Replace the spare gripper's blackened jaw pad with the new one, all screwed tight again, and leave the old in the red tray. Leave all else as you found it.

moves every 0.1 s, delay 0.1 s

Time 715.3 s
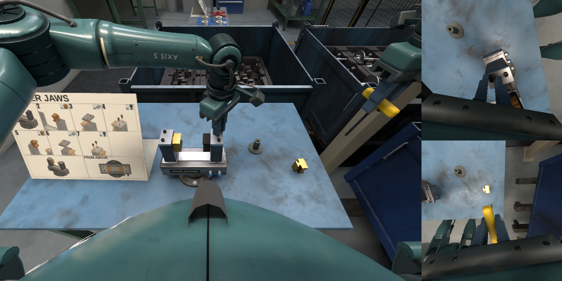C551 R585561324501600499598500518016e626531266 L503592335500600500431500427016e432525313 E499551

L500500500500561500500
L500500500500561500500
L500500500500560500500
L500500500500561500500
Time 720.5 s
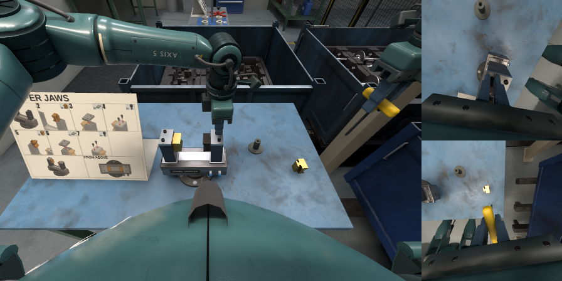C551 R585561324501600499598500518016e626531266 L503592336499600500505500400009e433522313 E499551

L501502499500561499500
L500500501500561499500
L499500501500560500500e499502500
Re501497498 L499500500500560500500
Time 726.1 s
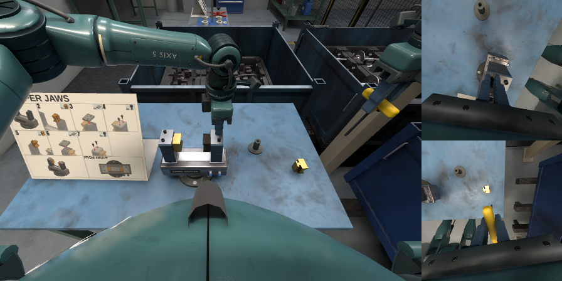C551 R585561324501600499598500518016e626531266 L503593336500600500504500400008e433523313 E499551

L500501500500550500508
L500501499500560500500
L500499500500560500500
L499500500500560500500
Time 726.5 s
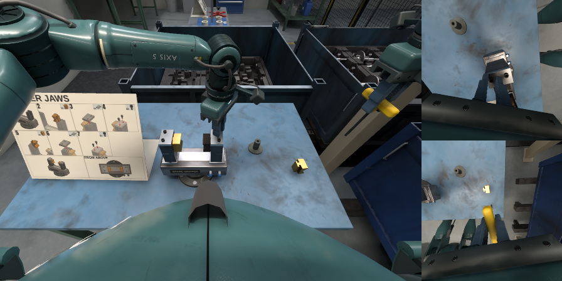C551 R585562324501600499598500518016e626531266 L503593335500600500440500420016e432525313 E499551

L500500500500560500500
L500500500500561500500
L500500500500561500500
L500500500500560500500
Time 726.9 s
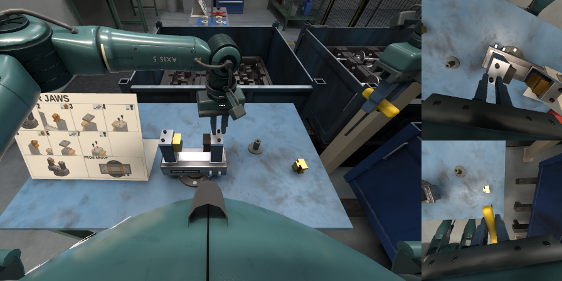C551 R585561324501600499598500518016e626531266 L503593335500600500400500497016e432527314 E499551

L500500500500560500500
L500500500500561500500
L500500500500561499500e499500500
L500500500500561499500
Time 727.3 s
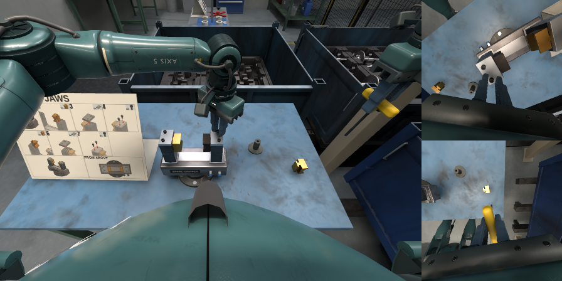C551 R585562324501600499598500518016e626531266 L503593335500600500435500576016e431529314 E499551

L500500500500561500500
L500501499500560500500
L500500499500560500500
L500500500500560500500
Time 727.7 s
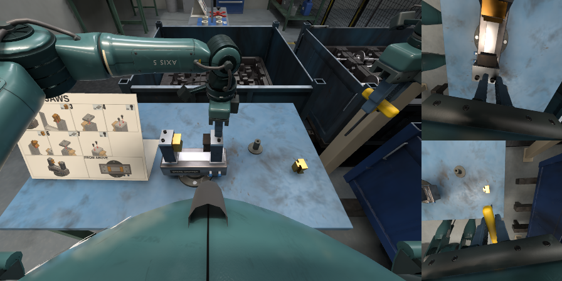C551 R585562324501600499598500518016e626531266 L503593335500600500519500598016e431530314 E499551

L500500501500560500500
L500500500500561500500
L500500500500561500500
L500500500500560500500
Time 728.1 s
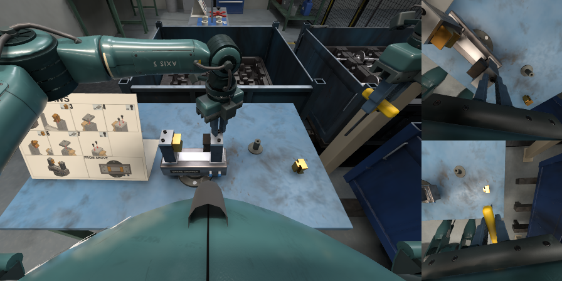C551 R585562324501600499598500518016e626531266 L502593335500600500589500546016e431532314 E499551

L500500500500560500500
L500500500500561500500
L500500500500561500500
L500499500500560500500
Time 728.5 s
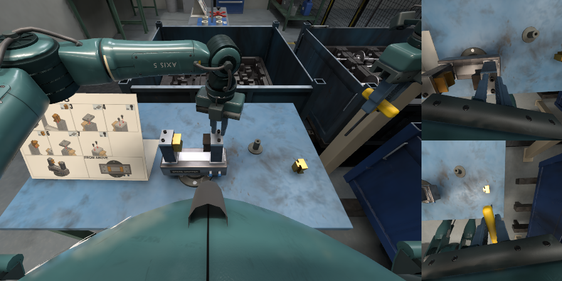C551 R585562324501600499598500518016e626531266 L503593335500600500591500459016e431533314 E499551

L499500500500552500484
L500501500500511500500
L500501500500466500500e501496500
L501501499500444500500
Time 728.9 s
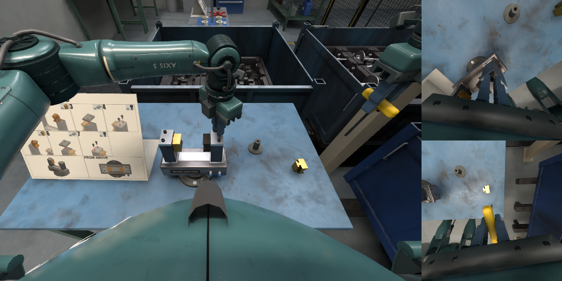C551 R585562324501600499598500518016e626531266 L503593335500600500568500427009e431534314 E499551

L500501500500439500500
L500500500500439500500
L500500500500439500500
L500500501500440500500
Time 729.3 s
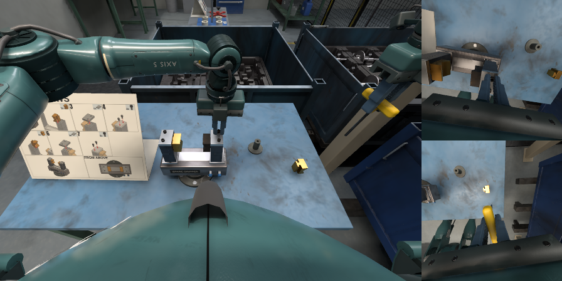C551 R585562324501600499598500518016e626531266 L503593335500600500600500507008e431532314 E499551

L499500501500440500500
L499500501500439500500
L498501500500439500500e500495500
L498501500500439500500e501494500
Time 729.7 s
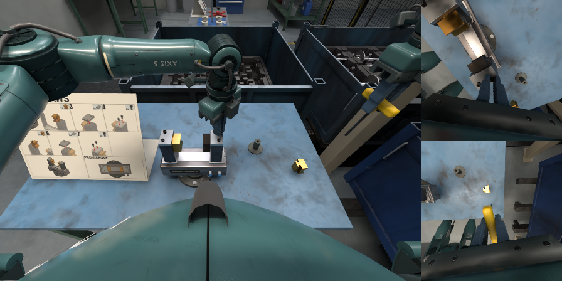C551 R585562324500600499598500518016e626531266 L503593335500600500557500582008e431532314 E499551

L498501500500440500500
L498500500499440501500
L498500499499439501500
L498500499500439501500
